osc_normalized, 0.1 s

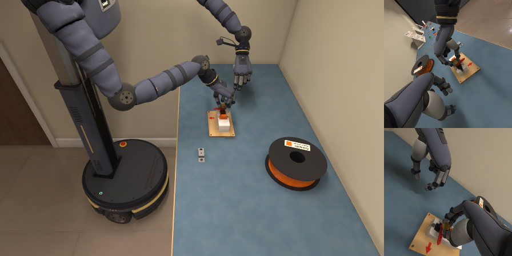R 565 -37 84, 0 0 -100, 100 7 0, 8, tips 14 34 123, 23 58 125, 5 57 125, -10 42 56, -22 42 51. L 619 93 102, 0 0 -100, -11 99 0, 26, tips 15 -27 125, 24 -67 126, 7 -68 125, -10 -40 66, -22 -39 59. Base. Camera 533 -863 729, -9 72 -69, 99 13 1

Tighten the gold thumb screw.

[0.000, 0.000, 0.000, 0.000, 0.000, 0.000, 1.00, -0.037, -0.056, 0.013, 0.006, 0.038, 0.013, 0.000, 0.031, 0.013, 0.000, 0.000, 0.000, 0.000, 0.000, 0.000, 0.000, 0.000, 0.000, 0.000, 0.000, 0.000, 0.46, 0.000, 0.000, 0.000, 0.000, 0.000, 0.000, 0.000, 0.000, 0.000, 0.000, 0.000, 0.000, 0.000, 0.000, 0.000, 0.000, 0.000, 0.000]
